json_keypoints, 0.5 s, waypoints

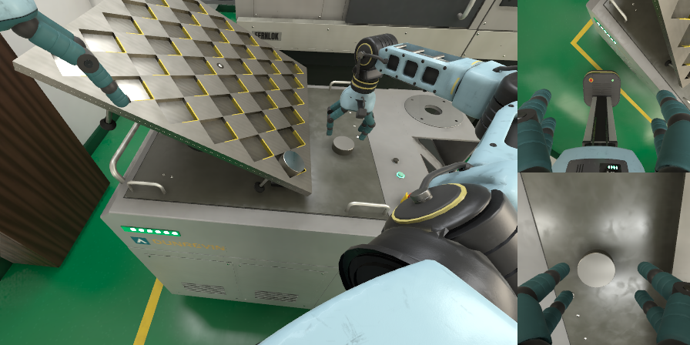R 390 -601 967, 2 3 -100, 76 65 4, 74, tips 18 -45 131, 19 45 131, -19 45 131, -19 -45 131. L 412 -20 1289, 0 0 -100, 0 -100 0, 112, tips 19 66 131, 19 -66 131, -19 -66 131, -19 66 131. Camera 113 -52 1444, 50 -41 -77, -63 -77 0
{"right": {"points": [387.6, -604.6, 1086.9, 354.1, -631.0, 965.3, 425.7, -570.2, 968.7], "thumb": [18.2, -45.1, 130.8], "index": [18.6, 45.2, 131.0], "middle": [-18.6, 45.3, 130.8], "ring": [-18.6, -45.4, 130.9]}, "left": {"points": [411.8, -20.3, 1408.9, 411.8, -86.0, 1288.8, 411.6, 45.7, 1288.9], "thumb": [18.6, 66.1, 131.0], "index": [18.6, -66.1, 131.0], "middle": [-18.6, -66.1, 131.1], "ring": [-18.6, 66.1, 131.0]}}

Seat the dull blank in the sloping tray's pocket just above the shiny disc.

{"right": {"points": [389.9, -615.3, 1065.8, 354.6, -645.8, 945.6, 426.1, -584.4, 946.0], "thumb": [18.1, -45.2, 130.8], "index": [18.6, 45.7, 131.0], "middle": [-18.6, 45.5, 130.8], "ring": [-18.6, -45.6, 130.9]}, "left": {"points": [411.4, -19.9, 1408.9, 411.5, -85.7, 1288.9, 411.3, 46.0, 1288.9]}}
